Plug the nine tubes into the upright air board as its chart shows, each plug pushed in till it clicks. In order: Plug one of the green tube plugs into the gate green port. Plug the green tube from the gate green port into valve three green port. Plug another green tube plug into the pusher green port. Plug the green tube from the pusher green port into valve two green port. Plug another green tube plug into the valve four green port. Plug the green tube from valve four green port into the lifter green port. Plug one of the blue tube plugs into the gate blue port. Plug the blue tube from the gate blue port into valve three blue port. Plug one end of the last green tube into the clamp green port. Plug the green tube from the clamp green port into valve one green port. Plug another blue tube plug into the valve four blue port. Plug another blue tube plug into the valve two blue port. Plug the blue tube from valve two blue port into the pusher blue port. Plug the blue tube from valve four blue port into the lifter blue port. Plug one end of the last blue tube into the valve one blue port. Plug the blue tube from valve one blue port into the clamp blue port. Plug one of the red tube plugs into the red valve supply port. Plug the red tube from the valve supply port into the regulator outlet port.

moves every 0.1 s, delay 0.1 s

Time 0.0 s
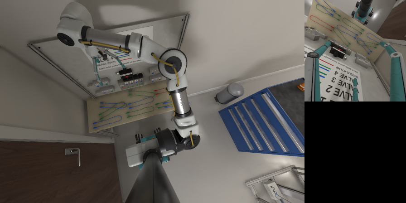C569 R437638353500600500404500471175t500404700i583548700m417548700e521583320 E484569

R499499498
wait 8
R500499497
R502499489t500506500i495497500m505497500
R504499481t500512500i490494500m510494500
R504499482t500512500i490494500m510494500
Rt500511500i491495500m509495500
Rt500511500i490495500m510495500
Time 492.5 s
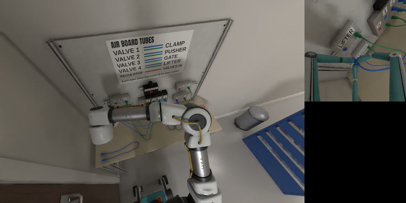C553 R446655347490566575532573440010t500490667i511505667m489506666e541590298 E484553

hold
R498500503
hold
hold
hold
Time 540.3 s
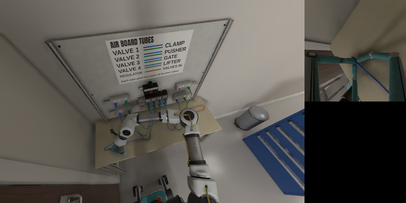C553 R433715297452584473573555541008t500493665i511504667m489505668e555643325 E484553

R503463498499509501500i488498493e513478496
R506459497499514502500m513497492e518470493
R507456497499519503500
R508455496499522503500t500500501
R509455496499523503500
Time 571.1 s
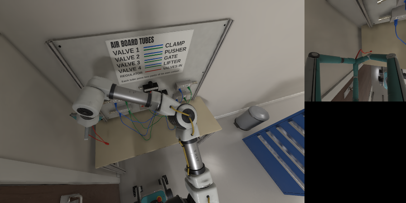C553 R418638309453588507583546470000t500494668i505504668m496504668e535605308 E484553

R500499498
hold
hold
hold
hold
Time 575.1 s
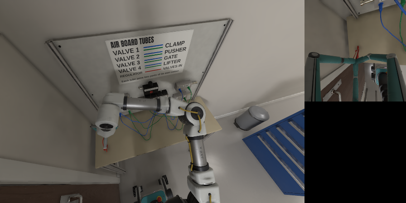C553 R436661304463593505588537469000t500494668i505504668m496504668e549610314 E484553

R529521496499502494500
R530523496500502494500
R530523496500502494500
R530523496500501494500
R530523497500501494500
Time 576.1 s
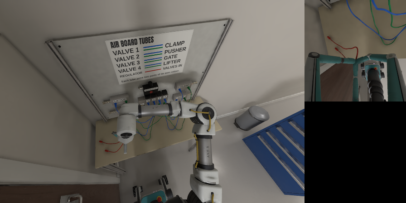C553 R461681303478597506591523464000t500494668i504504668m496503668e564616317 E484553

R527527498499501493500
R527528498499501493500
R527529499499501493500
R526528499499501494500
R525527499498502494500
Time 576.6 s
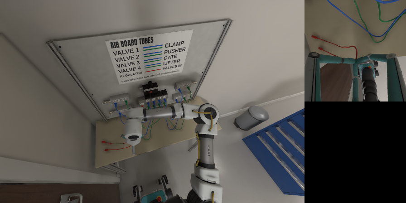C553 R473693303487599505592514463000t500494668i504504668m496503668e569621319 E484553

R522526498498501494500
R519525498498501494500
R516525499498500494500
R515524499498500494500
R513523499498500494500e503509503
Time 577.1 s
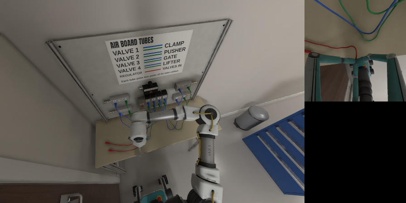C553 R482704303495600502592506461000t500494668i504504668m496503668e573626320 E484553

R509516499
hold
hold
hold
hold
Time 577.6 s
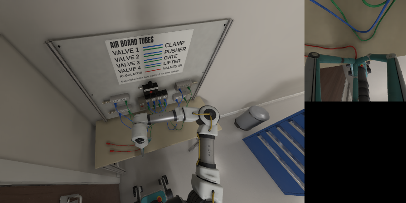C553 R487710302500600500592500461000t500494668i504504668m496503668e573627320 E484553

hold
hold
R501501499500492500500
R502504499500485500500
R502506500500479500500
R502506500500477500500
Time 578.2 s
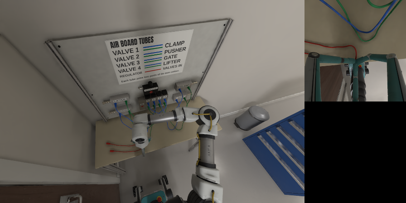C553 R487711302500600500595500470000t500494668i504504668m496503668e573628320 E484553

R502506500500476500500
R503506499500476500500
R503506500500476500500
R504507500500476500500
R505508501500476500500e507508500
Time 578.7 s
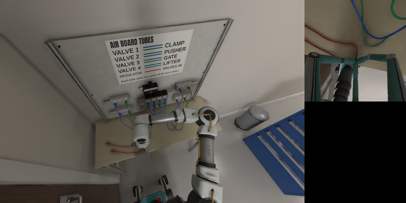C553 R488714303500600500600500504000t500494668i504504668m496503668e575632321 E484553

R506509501500477500500
R507510501501478500500
R507511501501479500500
R507511501500481500500
R505509500500485500500
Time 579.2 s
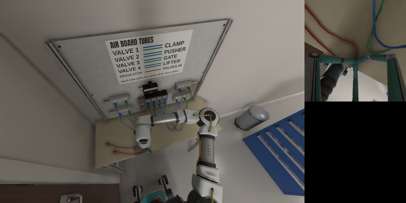C553 R491719304500600500594500535000t500494668i504504668m496503668e577635322 E484553

R503506500500490500500
hold
hold
hold
hold
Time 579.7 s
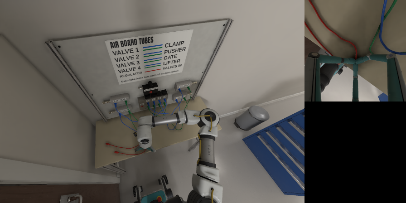C553 R492721304499600500589501546000t500494668i504504668m496503668e579638322 E484553

hold
hold
hold
R500499500500506500500
R500499501500512500500
R500499502500517500500
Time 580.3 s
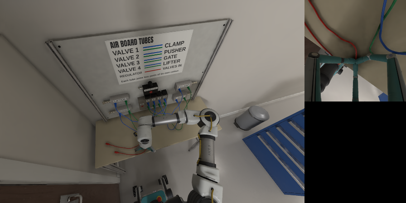C553 R492721304499600500590501544000t500494668i504504668m496503668e579638322 E484553

R500499503500519500500
R499499503500519499500
R500499503500519499500e501497499
R500500503500519500500
R500499503501518500500
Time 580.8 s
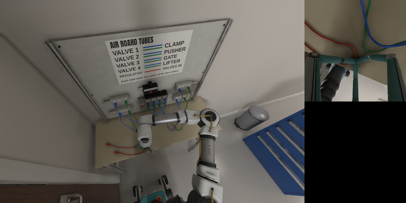C553 R492721306500600500598500520000t500494668i504504668m496503668e579637322 E484553

R499499502501513500500
hold
R499499499
hold
hold
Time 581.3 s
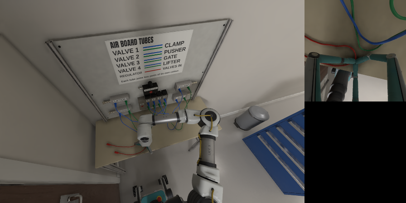C553 R492721307500600500600500504000t500494668i504504668m496503668e579636321 E484553

hold
Rt500505497i494495496m505496496
Rt500500498i499498498m500499498
Rt500495499i505501499m495502499
Rt500493500i506503500m494503500
Ri506503501
hold
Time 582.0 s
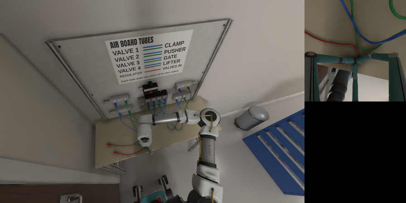C553 R493721307500600500600500504009t500489667i509505667m491505667e579636321 E484553

Rm499501500
hold
R499497499
R499494499
R499490499
